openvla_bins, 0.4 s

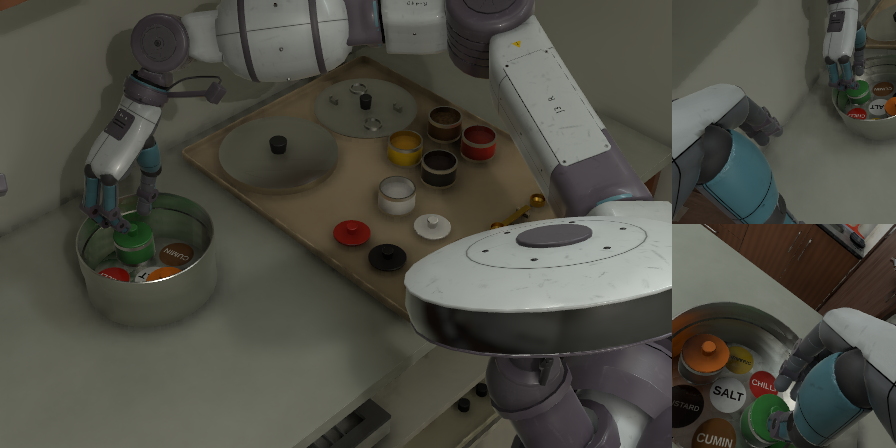R -297 -17 1459, 0 75 66, -66 49 -56, 23, tips 21 36 153, 30 80 154, 6 80 154. L -422 41 1135, 0 75 66, 25 64 -73, 119, tips 21 14 152, 30 -130 154, 6 -130 154. Base. Camera 1047, 0 -75 -66

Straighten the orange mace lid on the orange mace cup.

140 134 108 128 145 142 52 128 128 128 128 128 128 128 128 128 128 128 128 128 128 128 255 128 128 128 128 128 128 128 128 128 128 128 128
